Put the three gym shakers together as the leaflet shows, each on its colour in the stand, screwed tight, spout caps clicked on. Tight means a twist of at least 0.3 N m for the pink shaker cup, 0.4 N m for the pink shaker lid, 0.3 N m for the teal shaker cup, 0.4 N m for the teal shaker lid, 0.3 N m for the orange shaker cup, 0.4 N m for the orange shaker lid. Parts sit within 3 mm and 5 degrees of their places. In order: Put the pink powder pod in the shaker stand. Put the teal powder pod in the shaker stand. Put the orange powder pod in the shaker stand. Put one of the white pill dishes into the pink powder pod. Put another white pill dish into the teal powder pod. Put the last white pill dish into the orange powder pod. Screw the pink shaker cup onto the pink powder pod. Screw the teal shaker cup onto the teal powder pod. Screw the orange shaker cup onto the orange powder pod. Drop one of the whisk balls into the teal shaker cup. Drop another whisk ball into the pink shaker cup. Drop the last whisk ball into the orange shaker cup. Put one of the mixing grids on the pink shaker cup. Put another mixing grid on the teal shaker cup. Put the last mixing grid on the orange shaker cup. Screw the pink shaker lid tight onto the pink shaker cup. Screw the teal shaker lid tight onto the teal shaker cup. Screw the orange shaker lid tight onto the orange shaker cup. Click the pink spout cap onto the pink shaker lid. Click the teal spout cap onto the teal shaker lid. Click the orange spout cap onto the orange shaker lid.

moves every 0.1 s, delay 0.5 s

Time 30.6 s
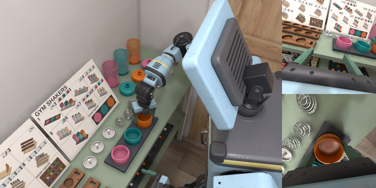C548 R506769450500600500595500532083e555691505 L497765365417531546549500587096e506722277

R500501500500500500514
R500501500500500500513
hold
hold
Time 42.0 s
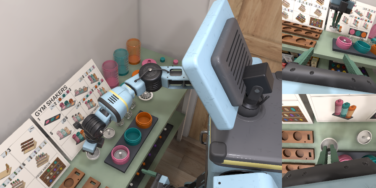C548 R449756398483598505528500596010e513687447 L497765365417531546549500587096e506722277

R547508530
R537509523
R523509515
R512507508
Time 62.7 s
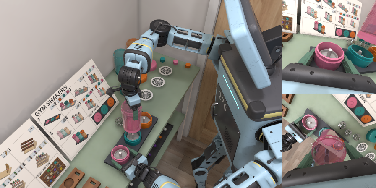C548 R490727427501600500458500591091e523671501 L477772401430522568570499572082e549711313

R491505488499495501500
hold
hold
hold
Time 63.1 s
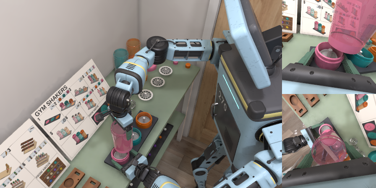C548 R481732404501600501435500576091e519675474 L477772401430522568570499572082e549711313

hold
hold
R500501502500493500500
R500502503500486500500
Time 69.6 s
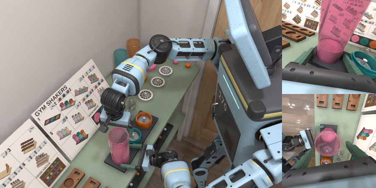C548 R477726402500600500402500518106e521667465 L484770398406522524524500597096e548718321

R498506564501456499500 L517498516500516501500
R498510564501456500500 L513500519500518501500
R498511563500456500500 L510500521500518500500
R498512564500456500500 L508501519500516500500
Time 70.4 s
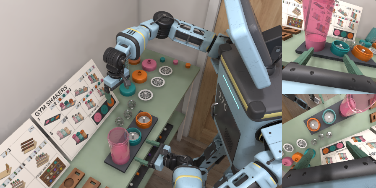C548 R476719451500600500442500418106e526664506 L502767406417522551552500585096e551715312

R498510559500458500500e520507524 L501500501
R498512559500458500500e518508521
R498510559500458500500
R498512559501459500500
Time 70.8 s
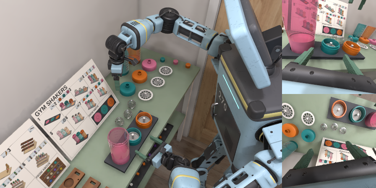C548 R475724478500600499503499400106e535669524 L505767412428522566568500573096e549711312

R498510558500460500500
R498509556500461500500
R498509555500461500500
R498509554501462500500
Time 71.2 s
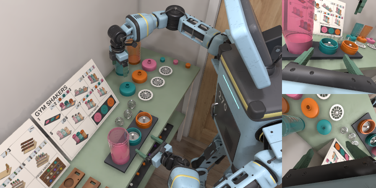C548 R474729504500600499562500421106e543672535 L505767413430522568569500572096e549711312

R499510552501463500500
R499509546500467501500
R499507538500474501500
R499504524501483500500
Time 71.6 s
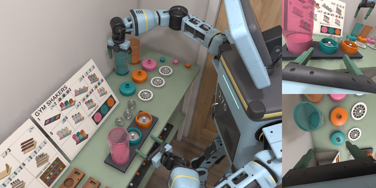C548 R473733528500600499595499469106e549675540 L505767413430522568569500572096e549711312

R499502509
hold
R500500500
hold
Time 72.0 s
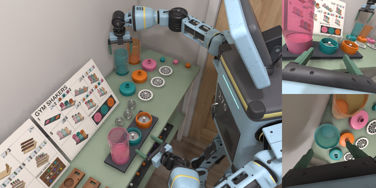C548 R472737549500600499598500519106e549678541 L505767413430522568569500572096e549711312

hold
hold
R499503500 L494502505
R498508501 L488503511
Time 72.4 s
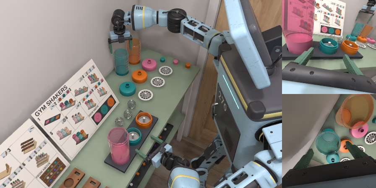C548 R472738553500600500596500529106e548679540 L505767413430522568569500572096e549711312

R498516501 L483505516
R499521500 L481506519
R500525500 L480507520
R500523501 L481506519
R500515500 L484505515
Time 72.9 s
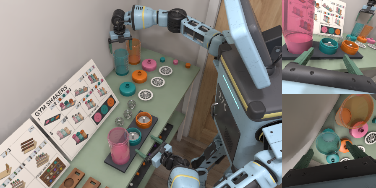C548 R472738554500600500596500529106e548679540 L504767414430522568569500572096e548711313

L488504511e495500515
R500500500 L493502506e497498509
hold
hold
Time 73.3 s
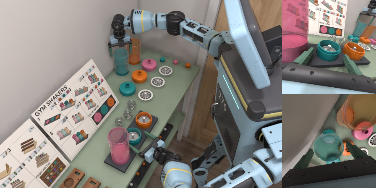C548 R472746554501600500596499529106e547682539 L496770421430522568569500572096e546714321

hold
R500500500500500500474 L500500500500500500476
hold
hold
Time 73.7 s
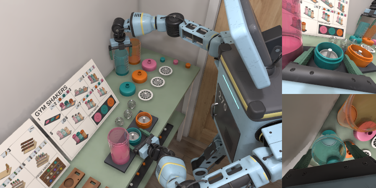C548 R472750554500600500596500529106e546684538 L491771426430522568569500572096e544715328

hold
R501498500500499500500
R501488497500498500500
R502476492500496500500
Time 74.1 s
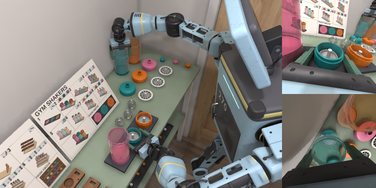C548 R472750554500600500596500529090e546684538 L491771426430522568569500572085e544715328

R508467478500489500500e515482513
R515465465500482500500e521481516
R519470451499476500500 L501500499
R520477442499471500500
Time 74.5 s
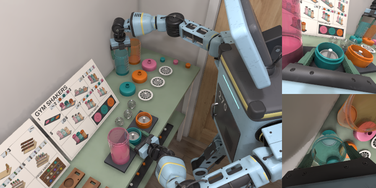C548 R472750554501600500596499530088e546684538 L491771426430522568569500572082e544715328

R521487437500468499500
R520491435500467499500
R517494434499467499500
R515496432499466499500e487495491
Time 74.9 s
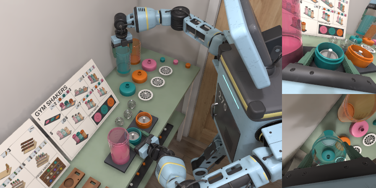C548 R476736543500600501588500548088e552677543 L491771426430522568569500572082e544715328

R514498431499466499500e481494486
R512498432499467500500e477495482
R509497433499467500500e473496477
R507498433500467500500e470496471
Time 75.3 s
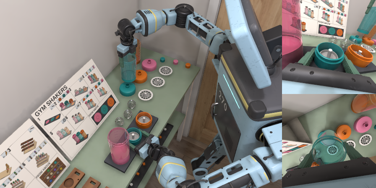C548 R485730516500600501557499582088e557675546 L491771426430522568569500572082e544715328

R505498431500466500500e467496465
R503498432500467500500e467496461
R502501433500467499500e468498456
R500500433499467500500e471498452
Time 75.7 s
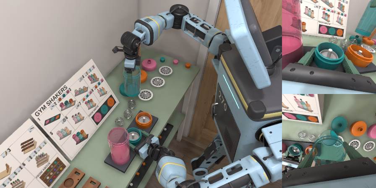C548 R491729487500600500510500599088e549673541 L491771426430522568569500572082e544715328

R499502435499469500500
R498507439500471500500
R497510454500478501500
R497513470499485501500
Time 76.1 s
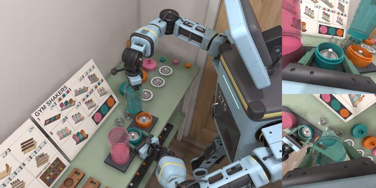C548 R493729458500600501460499592088e535672526 L491771426430522568569500572082e544715328

R498509486499493500500
hold
R500500501500500500500
hold
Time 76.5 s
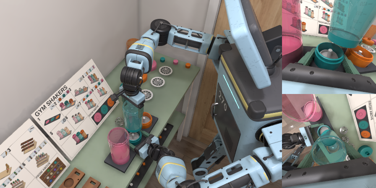C548 R493731431500600501424500565088e524672504 L491771426430522568569500572082e544715328

hold
R500501500500493500500
R500503499500487500500
R500506499500490500500
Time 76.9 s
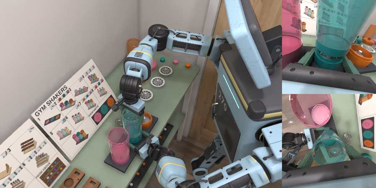C548 R492734425500600500418500558088e522674496 L491771426430522568569500572082e544715328

R501509499500496500500
R501509500
R500508500
R499505500
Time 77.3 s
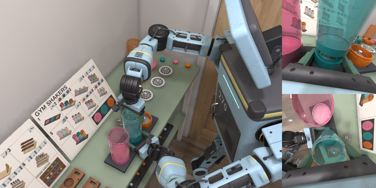C548 R492734426500600500415500552088e522674497 L491771426430522568569500572082e544715328

hold
hold
R500502500500514500500 L500500500500499500500
R500502500500530500500 L500500500500497500500
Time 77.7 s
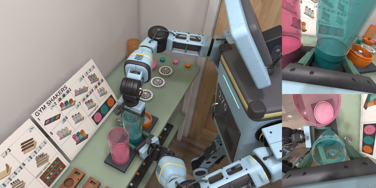C548 R492738425500600500411500546088e521676496 L491771426430522568569500572082e544715328

R500502500500543500500e500497500 L500500500500496500500
R501501500500550500500 L500500499500495500500
R501502500500555500500 L500500499500495500500
R501502500499555500500 L499500500500495499500
R501502501499555500500 L499500500500495499500
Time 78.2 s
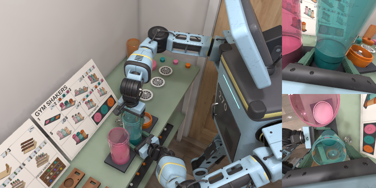C548 R492738425500600500415500553088e521677496 L491771426430522568569500572082e544715328

R501502500500554500500 L499500500500495499500
R501502500500554500500e500497500 L499500500500495499500
R501502499500554500500 L499500500500495499500
R501502499499555500500 L499500500500495499500
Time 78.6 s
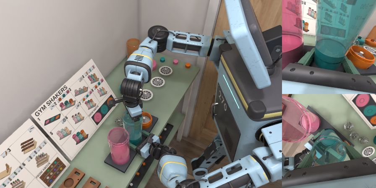C548 R492738425500600501469499595088e521676496 L491771426425522563564500577082e544716329

R501502499500555500500 L499500500500495499500
R501502499500555500500 L499500501500495499500
R501502499500554500500 L499500501500495500500
R501502499499554500500e500496500 L499500501500495500500
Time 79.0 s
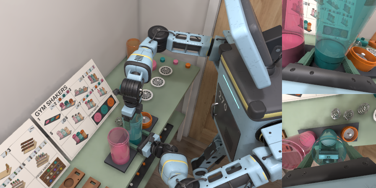C548 R492739425500600500547500588088e521675496 L491771426421522557559500581082e544717331

R501502499499555500500 L500500501500495499500
R501502499500555500500 L500500501500495499500
R500502499500554500500 L500500501500495500500
R500502499500555500500 L500500501500495500500
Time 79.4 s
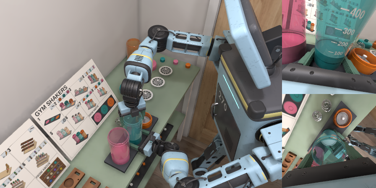C548 R492739425500600500596500527088e521675496 L491771426417522551553500585082e544718332

R500502500500554500500 L500500501500496500500
R500502500500555500500 L500500501499496500500
R500502500500555500500e500496499 L500500501499495500500
R500502500500554500500 L500500501500495500500
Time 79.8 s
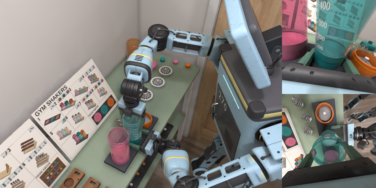C548 R492739425500600500586500450088e521674496 L491771425413522545546500589082e545720334

R500502500500554500500 L500500501500496500500
R499502501500554500500 L500500501500496500500
R499502501500555500500 L501500501500495500500
R500502501500555500500 L501500501500495500500
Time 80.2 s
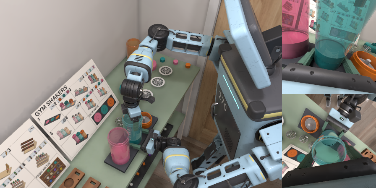C548 R492739425500600500523500403088e521674495 L491771425411522539540500592082e545722337

R500502501500554500500e500495499 L501500500500495500500
R500502500500547500500 L500500500500496500500e500500507
R499502500500538500500 L500500500500496500500
R499501500499528500500
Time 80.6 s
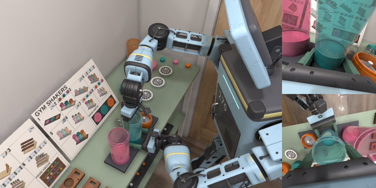C548 R492739425500600500447500415088e521672495 L491771425408522533534500594082e546724339

R500502501499520500500 L500499499500497500500
R500502500499511500500
hold
hold
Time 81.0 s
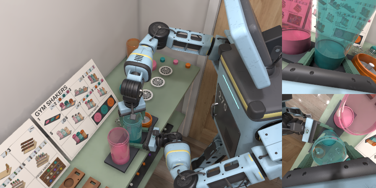C548 R492739425499600501403500475088e521670495 L491772426406522527528500596082e546725342

R500502500500504500500
hold
hold
hold
